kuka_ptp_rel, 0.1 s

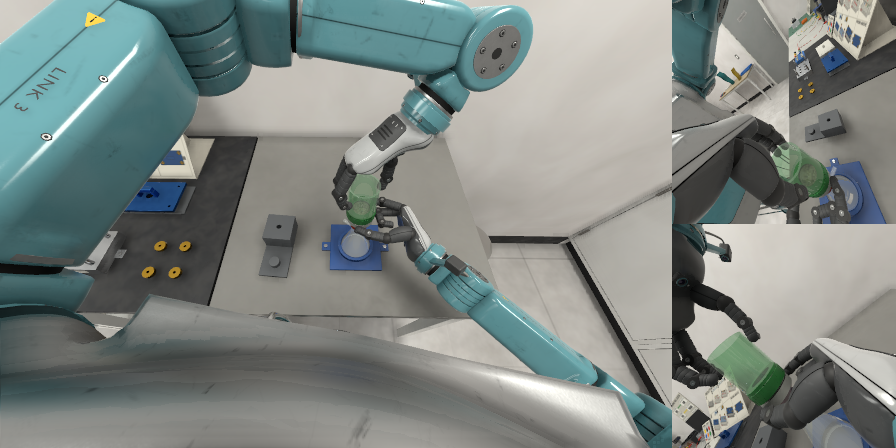R joints 11 39 -49 120 -16 -3 135, 375 2 152, 0 100 0, 100 0 0, 32, tips 16 15 124, 16 77 125, 6 45 63. L joints 109 -5 -101 77 123 -114 -152, 372 10 236, 0 0 -100, 59 -81 0, 57, tips 16 -11 125, 22 -83 125, 3 -83 126. Torso joints 349. Base. Head 11 59. Camera 120 12 539, 50 9 -86, 18 -98 0

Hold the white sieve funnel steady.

R: PTP_REL {A1 -0.05, A2 0.02, A3 0.04, A4 0.03, A5 -0.01, A6 0.03, A7 0.00}
R: GRIP(16.5)
L: PTP_REL {A1 -1.05, A2 2.31, A3 0.73, A4 -0.73, A5 3.34, A6 2.99, A7 9.14}
L: GRIP(73.9)
L: SET_thumb({thumb_x -0.1, thumb_y -2.3, thumb_z 0.8})
L: SET_index({index_x 0.0, index_y 2.2, index_z 0.0})
L: SET_middle({middle_x 0.0, middle_y 1.3, middle_z 0.0})
